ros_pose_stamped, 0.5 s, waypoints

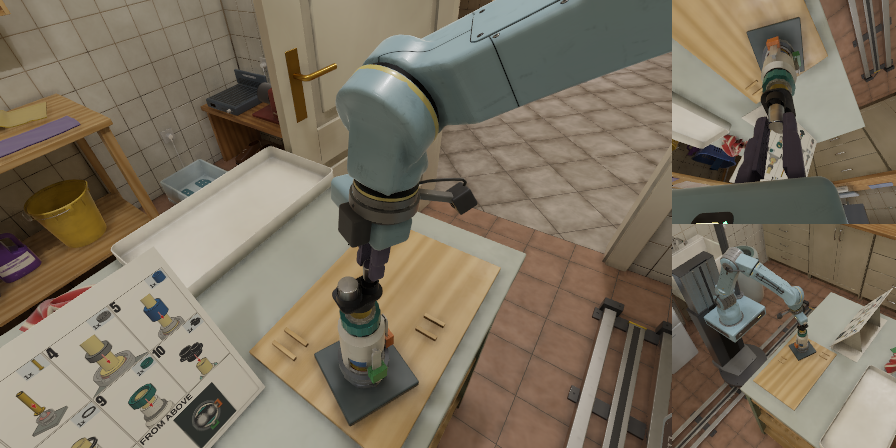R 562 85 283, 5 12 -99, -91 42 0, 16. Camera 411 306 603, 50 -54 -68, -79 -61 -9
pose: {position: {x: 0.5616, y: 0.0846, z: 0.2834}, orientation: {x: -0.539, y: 0.839, z: 0.037, w: 0.057}}
gripper: {position: 0.0160}

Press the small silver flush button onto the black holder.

pose: {position: {x: 0.5625, y: 0.0838, z: 0.2808}, orientation: {x: -0.534, y: 0.842, z: 0.036, w: 0.061}}
gripper: {position: 0.0000}
